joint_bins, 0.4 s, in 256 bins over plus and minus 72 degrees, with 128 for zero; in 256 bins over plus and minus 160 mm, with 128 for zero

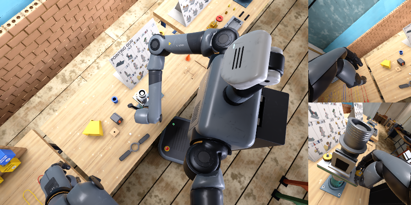R joints 63 18 -105 99 72 -98 -139, 348 -50 183, 17 -7 -98, -42 -91 0, 16, tips 17 32 123, 25 64 124, 6 65 124, -13 40 60. L joints 83 124 -66 128 115 -59 6, 471 369 659, 0 0 -100, -94 34 0, 32, tips 17 -23 124, 26 -71 125, 6 -71 124, -13 -40 66. Torso joints 879. Base. Camera 229 252 1302, 8 -28 -96, -96 -28 0

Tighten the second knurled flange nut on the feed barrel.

122 130 141 119 140 129 147 43 127 119 130 128 133 129 128 132 129 128 128 129 128 128 128 128 128 128 127 84 128 128 128 128 128 128 128 128 128 128 128 128 128 128 128 128
